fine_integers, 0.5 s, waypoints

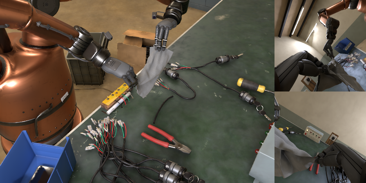R 493 137 162, 28 34 -89, 96 -11 26, 0, tips 10 36 105, 14 43 106, 3 39 105, -10 38 102. L 475 296 197, 15 -64 -76, -19 73 -65, 0, tips 11 -33 105, 15 -44 106, 4 -42 106, -10 -38 102. Camera 933 -371 755, -47 55 -69, 79 61 -5
49330,13705,16173,-21864,-20594,-7029,0,1006,3628,10503,1435,4330,10557,255,3884,10538,-1045,3836,10236,47459,29564,19700,-3603,28531,-10629,0,1137,-3253,10534,1466,-4407,10583,383,-4181,10590,-1007,-3834,10175

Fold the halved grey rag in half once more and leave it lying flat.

48661,12937,18373,-20553,-24295,-3550,0,1482,5685,9662,1620,3117,10072,393,3310,10248,-1045,3902,10237,47423,29284,15700,-1507,28911,-11375,0,1476,-5389,9683,1647,-2965,9997,409,-3568,10275,-1005,-3820,10169
